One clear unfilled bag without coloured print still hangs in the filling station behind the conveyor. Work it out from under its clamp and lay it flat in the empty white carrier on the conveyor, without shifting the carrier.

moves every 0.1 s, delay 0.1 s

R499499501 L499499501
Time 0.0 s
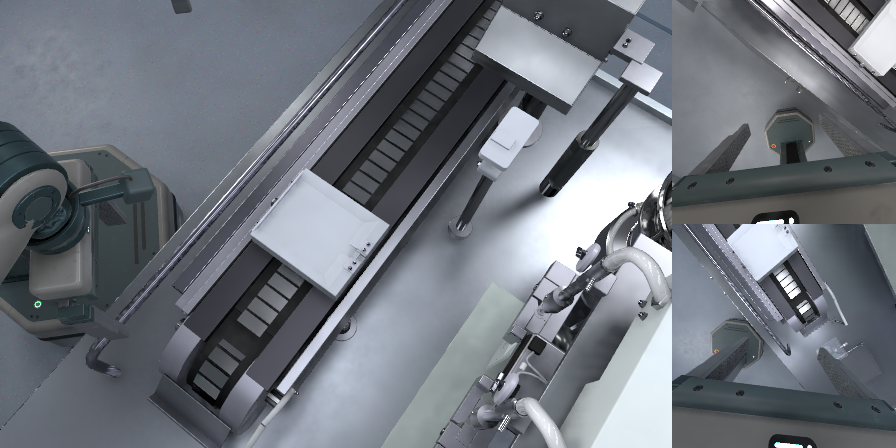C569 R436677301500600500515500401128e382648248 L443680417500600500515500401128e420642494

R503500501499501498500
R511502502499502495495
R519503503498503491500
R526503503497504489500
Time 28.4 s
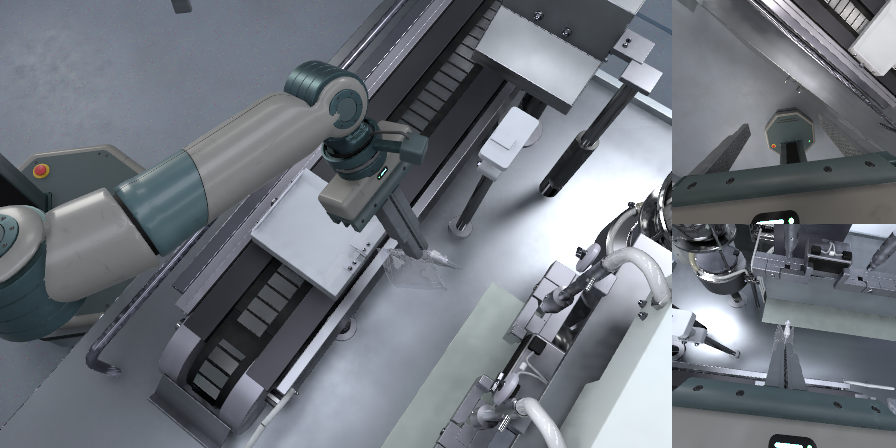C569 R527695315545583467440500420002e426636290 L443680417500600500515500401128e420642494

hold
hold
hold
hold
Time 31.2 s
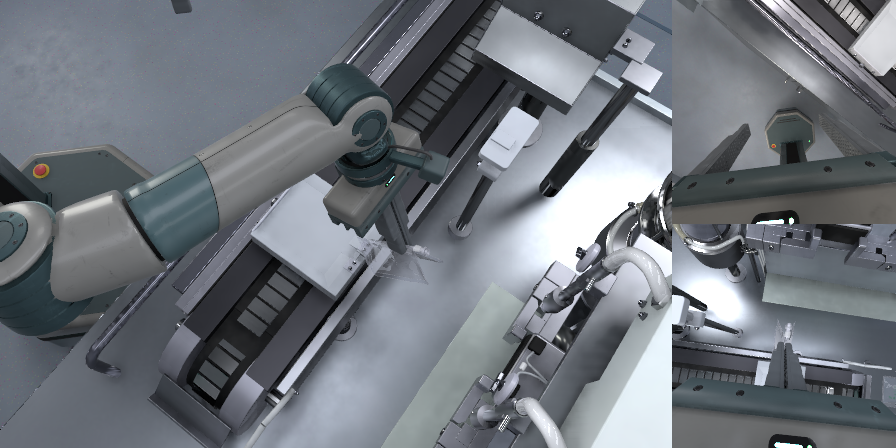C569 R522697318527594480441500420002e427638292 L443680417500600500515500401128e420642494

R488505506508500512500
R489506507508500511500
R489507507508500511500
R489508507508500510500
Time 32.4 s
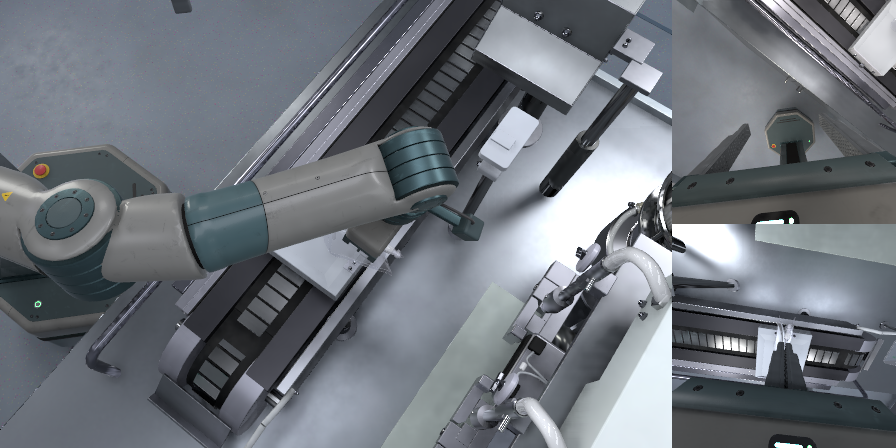C569 R512707323488599509441500419002e436649303 L443680417500600500515500401128e420642494

R492507505
R495503503502500503500
hold
hold
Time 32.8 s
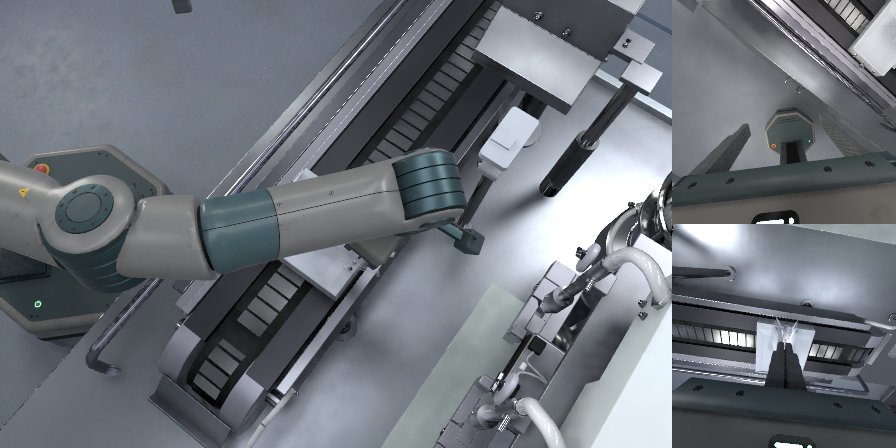C569 R510710325480597514441500419002e438652305 L443680417500600500515500401128e420642494

hold
R497499501
hold
R495502502
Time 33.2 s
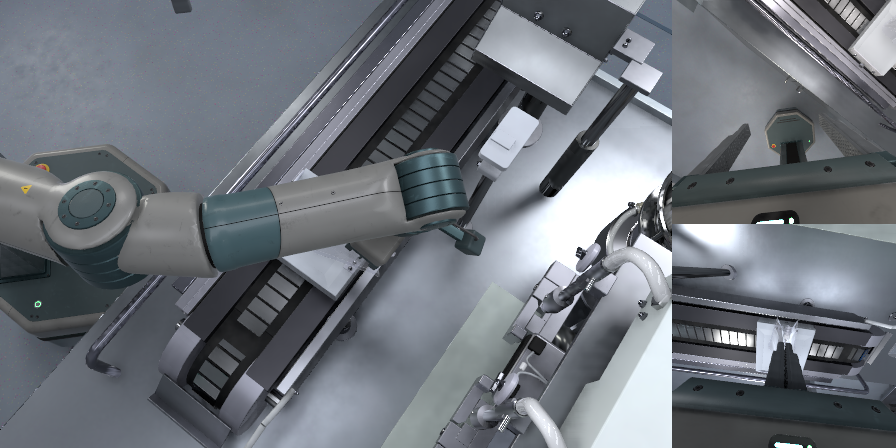C569 R510710325480597515441500419002e438652306 L443680417500600500515500401128e420642494

R493504504
R492506505
R492507505
R492507505
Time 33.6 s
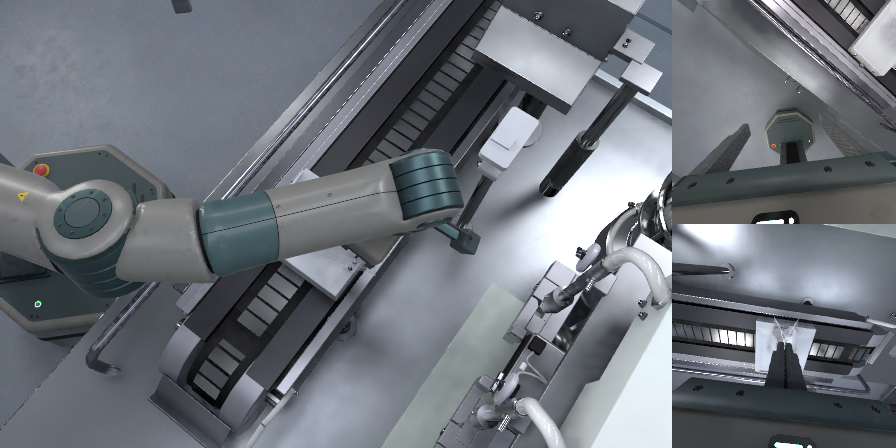C569 R509712326480597514441500419002e437653303 L443680417500600500515500401128e420642494

R492508506500500499500
R493508505
R493508505
R493507504e499501498
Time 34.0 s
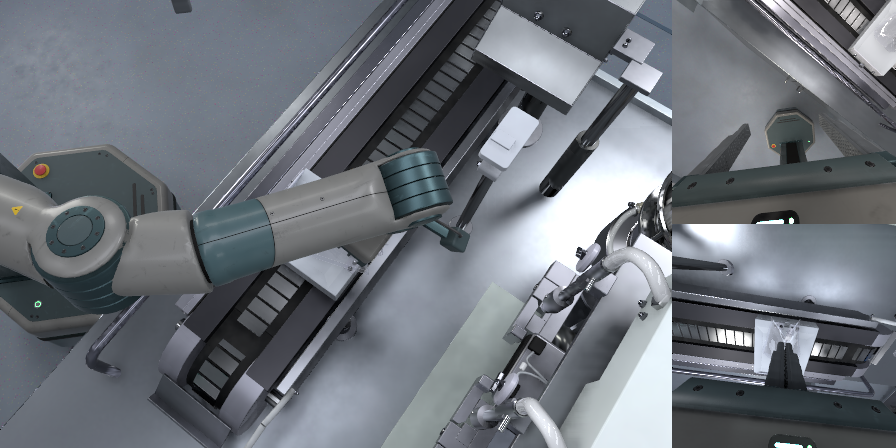C569 R507715327481597514441500419002e436654299 L443680417500600500515500401128e420642494

R493507505499500499500
R492507505
R492507506
R494505504
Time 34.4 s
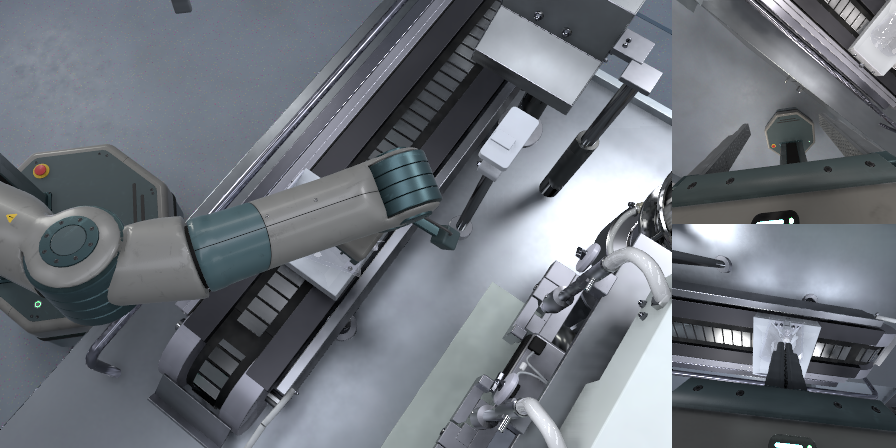C569 R505719329482597513441500419002e434654296 L443680417500600500515500401128e420642494

hold
hold
hold
hold
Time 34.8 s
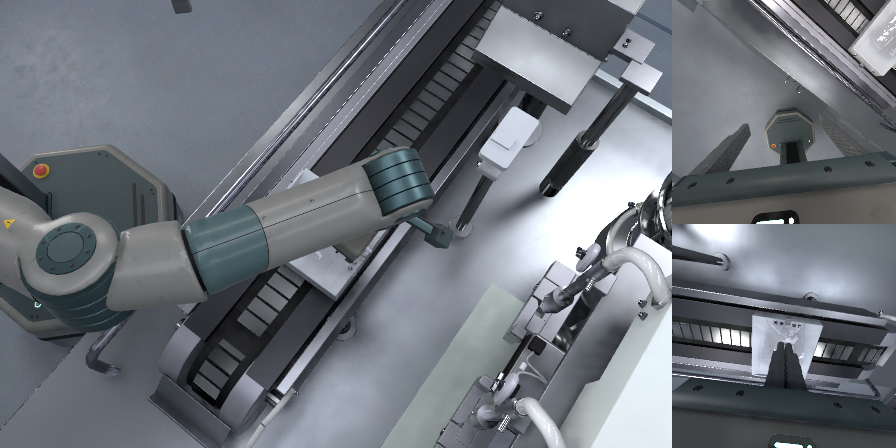C569 R504720329482597513441500419002e434654295 L443680417500600500515500401128e420642494

hold
hold
hold
hold
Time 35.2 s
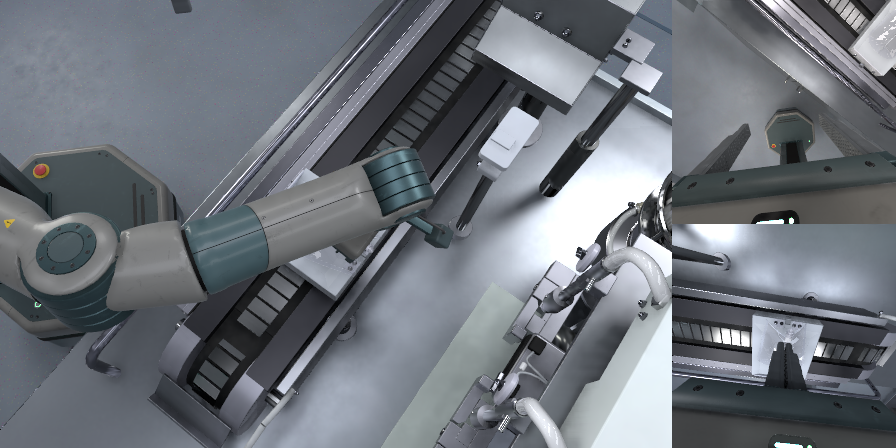C569 R504720329482597513441500419002e434654295 L443680417500600500515500401128e420642494

hold
hold
hold
hold
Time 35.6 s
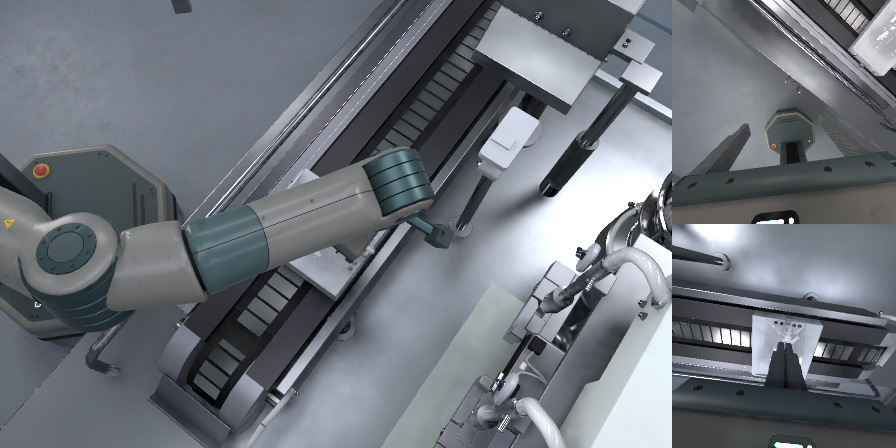C569 R504720329481597513441500419002e434654295 L443680417500600500515500401128e420642494

hold
hold
hold
hold
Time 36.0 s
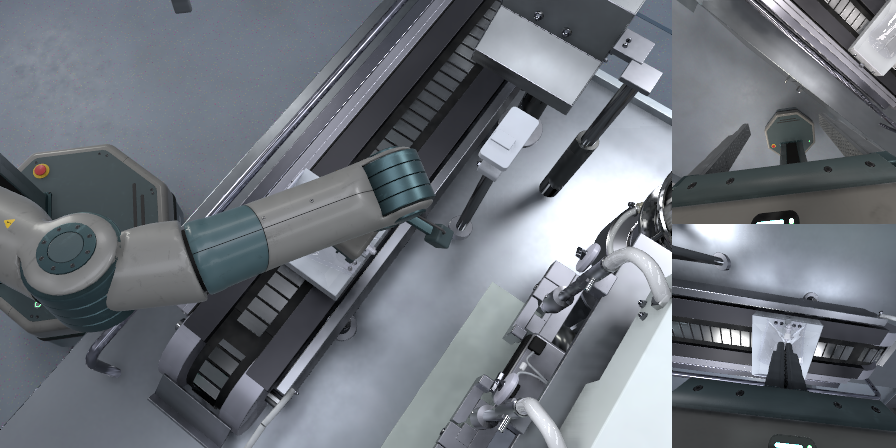C569 R504720329481597513441500419002e434654295 L443680417500600500515500401128e420642494

hold
hold
hold
R497500502499500499500
R496503504499501498500
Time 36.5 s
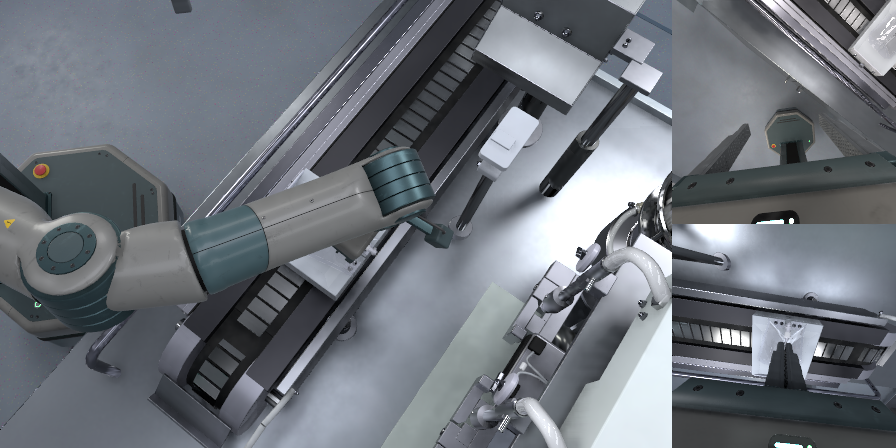C569 R504720329481597513441500419002e434654295 L443680417500600500515500401128e420642494

R495504504
R494505504499500498500
R495505503499500498500
R495506503499500498500
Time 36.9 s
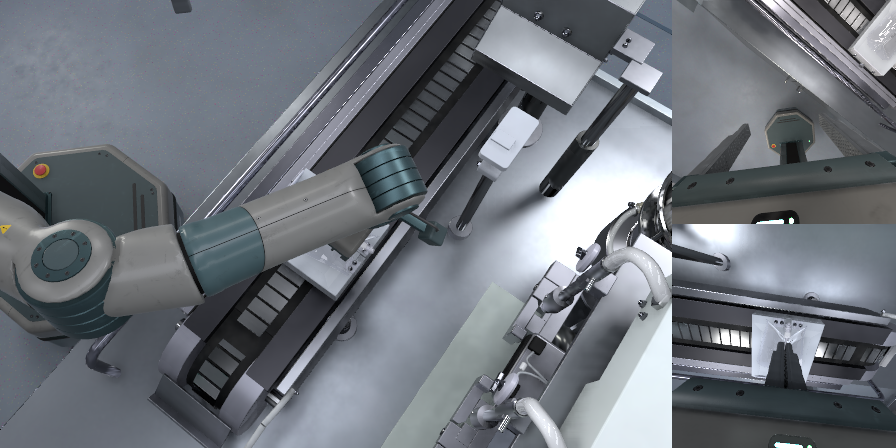C569 R503722330484598512440500420002e433654293 L443680417500600500515500401128e420642494

R495506502499500498500
R496506502
R496506502499500498500
R497506502
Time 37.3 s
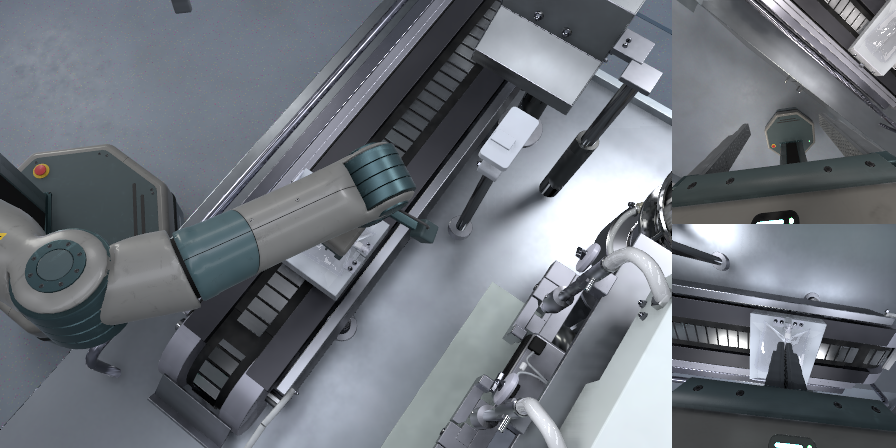C569 R502724331486598511440500420002e432655291 L443680417500600500515500401128e420642494

R497506503499500498500
R498506502498500498500
R497506502
R498505501
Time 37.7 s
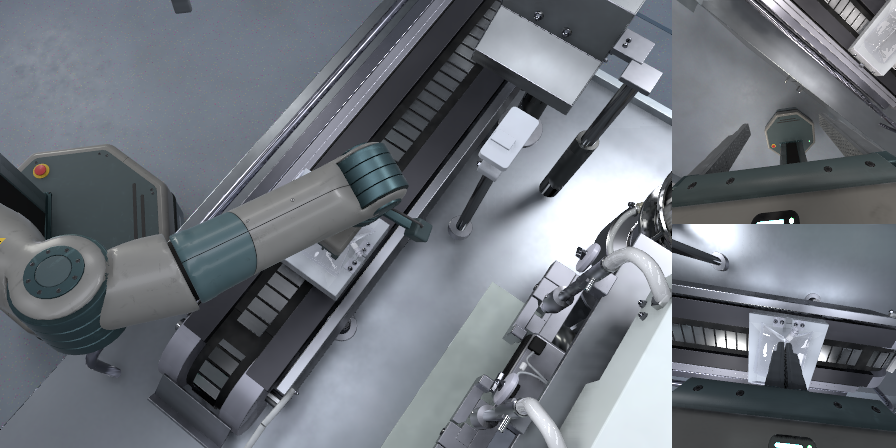C569 R501727331488599509440500420002e431655290 L443680417500600500515500401128e420642494

R498503500499500499500
hold
hold
hold
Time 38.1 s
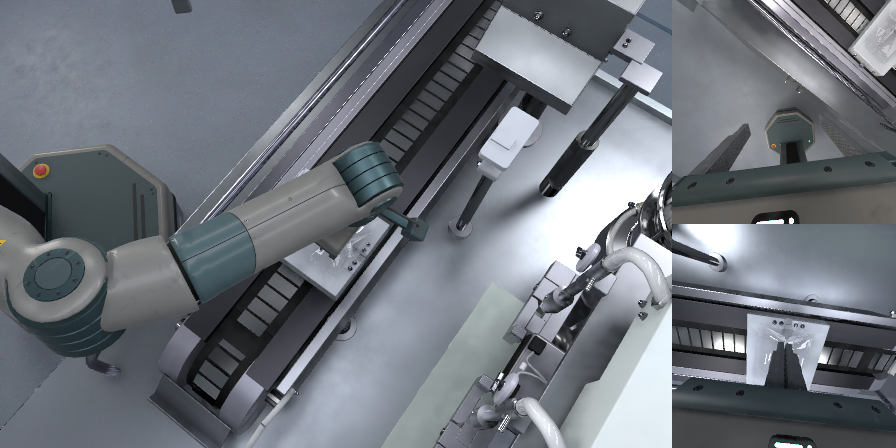C569 R501729331489599508440500420002e431656289 L443680417500600500515500401128e420642494

hold
hold
hold
hold
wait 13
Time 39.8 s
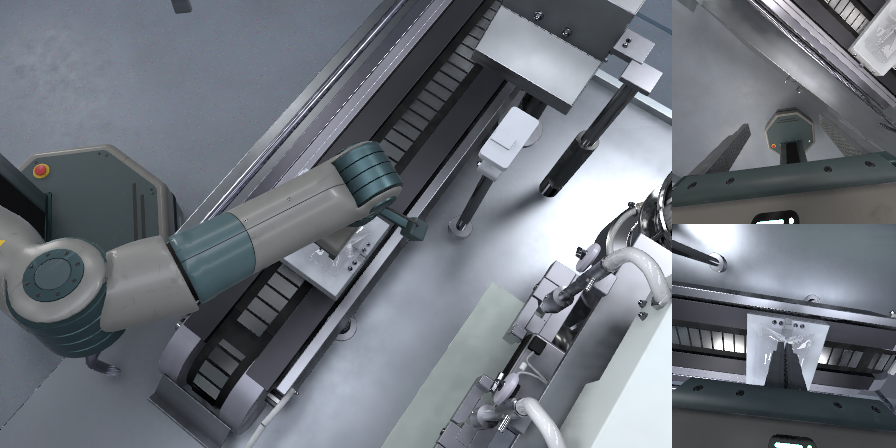C569 R501729331489599508440500420002e431656289 L443680417500600500515500401128e420642494

hold
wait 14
R497499502500500499500
R496499503499500498500
R495499503498500498500
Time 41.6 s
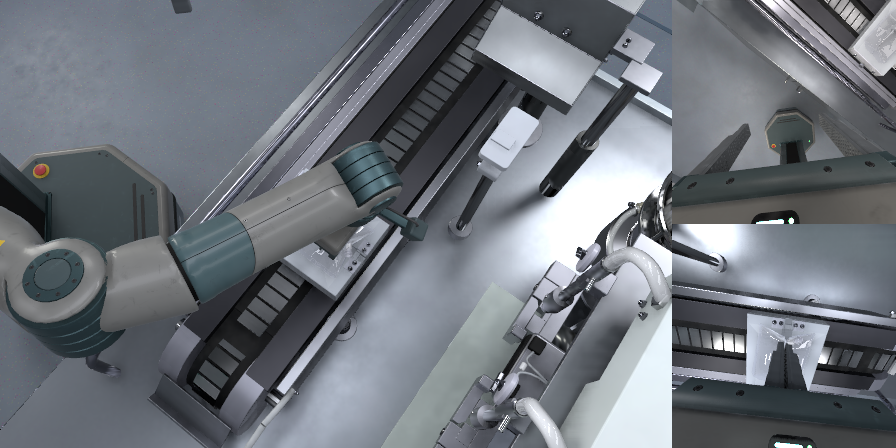C569 R501729331489599508440500420002e431656289 L443680417500600500515500401128e420642494

R495499503498500498500
R496499503498500498500
R496499503499500498500
R495499502499500497500
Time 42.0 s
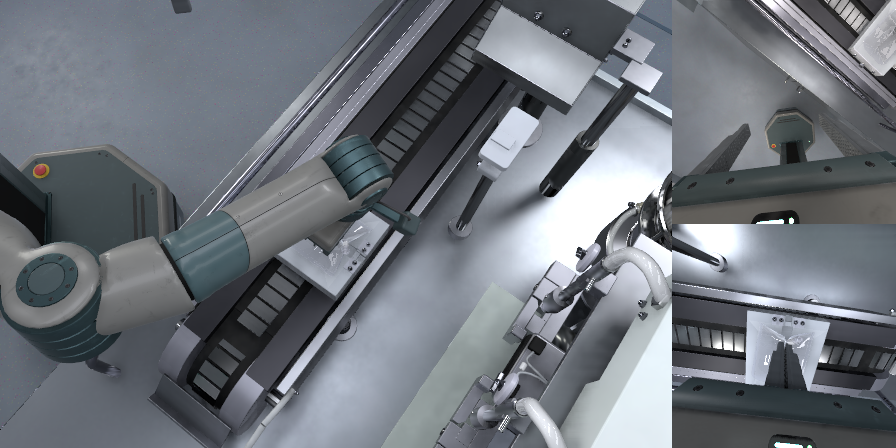C569 R500729332492599506440500420002e430655288 L443680417500600500515500401128e420642494

R495500502
R496499502499500498500
hold
hold
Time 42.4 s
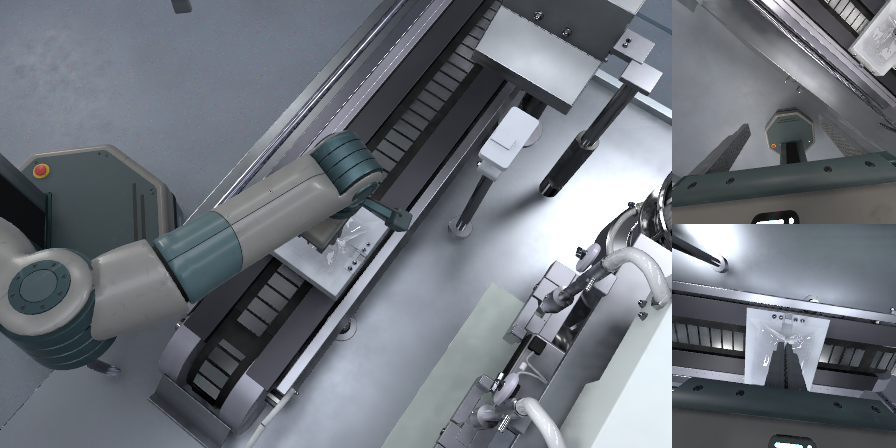C569 R498729332495600505440501420002e428654286 L443680417500600500515500401128e420642494

hold
hold
hold
R498499501499500500540
R498499501499500501540
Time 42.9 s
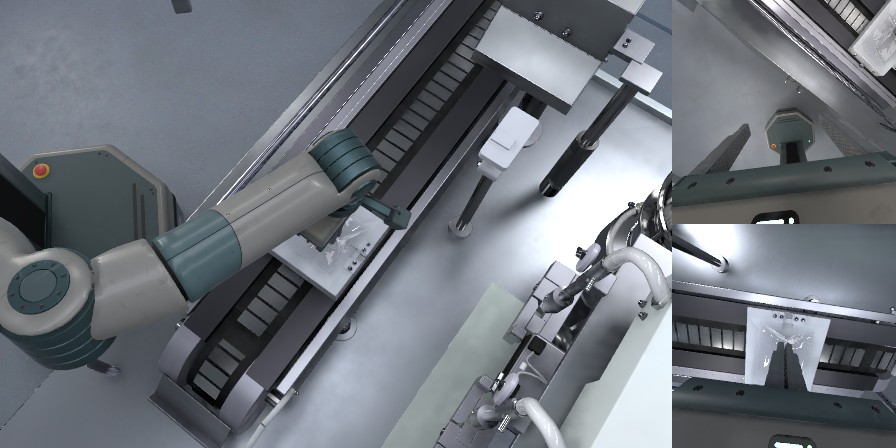C569 R499729333495600505440501420002e428654286 L443680417500600500515500401128e420642494

R498499501499500501524
R499498501
R498497501499500499500
R498496502
